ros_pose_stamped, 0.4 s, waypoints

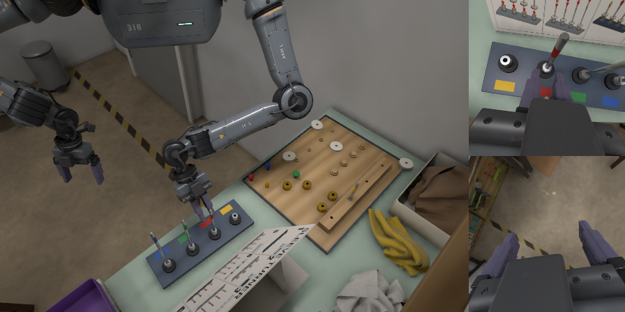R 303 -301 893, 25 -4 -97, -18 -98 0, 94. L 442 69 847, 54 33 -78, 53 -85 0, 22. Base. Camera 874 127 1632, -63 4 -77, 9 100 -2
right_pose: {position: {x: 0.3029, y: -0.3013, z: 0.8933}, orientation: {x: 0.988, y: -0.087, z: 0.128, w: 0.011}}
right_gripper: {position: 0.0940}
left_pose: {position: {x: 0.4415, y: 0.0685, z: 0.8469}, orientation: {x: -0.905, y: -0.262, z: -0.322, w: 0.091}}
left_gripper: {position: 0.0219}
base: {forward: 0.0000, left: 0.0000, turn_left: 0.000}

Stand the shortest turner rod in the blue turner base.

right_pose: {position: {x: 0.3030, y: -0.3010, z: 0.8931}, orientation: {x: 0.988, y: -0.087, z: 0.128, w: 0.011}}
left_pose: {position: {x: 0.4018, y: 0.2118, z: 0.8618}, orientation: {x: -0.850, y: -0.407, z: -0.302, w: 0.144}}
base: {forward: -0.0002, left: 0.0001, turn_left: 0.000}
